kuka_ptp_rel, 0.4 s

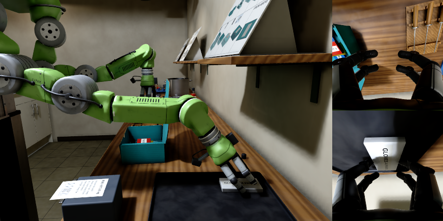R joints 0 26 33 27 12 -57 -69, 771 -204 29, 60 -4 -80, 7 100 1, 54, tips 18 -38 146, 18 32 145, -18 29 145, -18 -29 145. L joints 22 -18 89 43 62 -150 -59, 467 351 156, 0 0 -100, 16 99 0, 39, tips 19 28 130, 18 -28 131, -18 -28 131, -18 27 131. Torso joints 731. Base. Camera 554 -778 361, 0 98 -21, 100 -1 -3

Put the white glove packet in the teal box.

R: PTP_REL {A1 -0.18, A2 0.31, A3 -0.16, A4 -0.16, A5 -0.14, A6 0.01, A7 0.23}
R: GRIP(37.6)
R: SET_thumb({thumb_x -0.2, thumb_y 6.4, thumb_z -0.7})
R: SET_index({index_x 0.0, index_y -4.9, index_z -0.7})
R: SET_middle({middle_x 0.0, middle_y -4.1, middle_z 0.5})
R: SET_ring({ring_x 0.0, ring_y 4.1, ring_z 0.5})
L: GRIP(39.6)
